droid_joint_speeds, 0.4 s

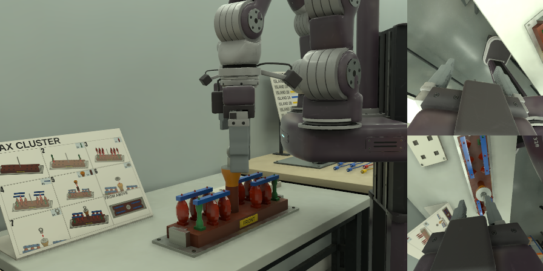R joints -23 -6 25 128 1 33 150, 286 -91 1098, 1 1 -100, -79 61 0, 46. L joints 51 -3 31 116 1 36 -52, 239 410 1093, 1 -1 -100, 0 -100 1, 94. Torso joints 809. Base. Camera 206 1124 1222, 13 -98 -12, -99 -13 -3

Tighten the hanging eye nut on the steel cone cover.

[0.43, -0.15, -0.17, 0.13, 0.00, 0.19, -0.43, 0.51, 0.00, -0.05, 0.12, -0.07, 0.00, 0.00, 0.00, 0.00, 0.009, 0.000, 0.000, 0.000]
